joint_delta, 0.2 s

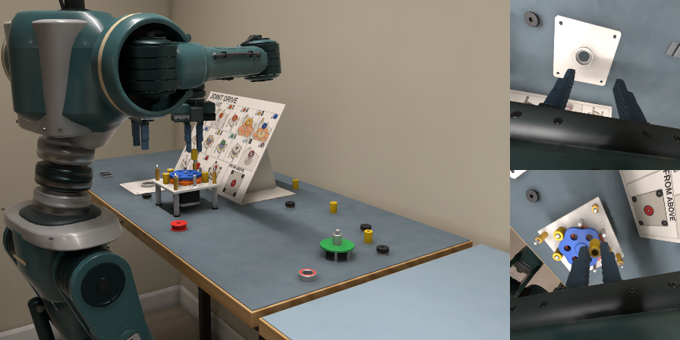R joints 91 -6 -97 81 -88 83 20, 396 118 157, 0 0 -100, 92 -40 0, 17. L joints 70 78 -78 113 83 -85 26, 386 370 132, 0 0 -100, 17 98 0, 56. Torso joints 483. Base. Camera -480 -1050 455, 67 71 -24, 73 -69 0

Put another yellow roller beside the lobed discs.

R489452495452495495515494 B500500500
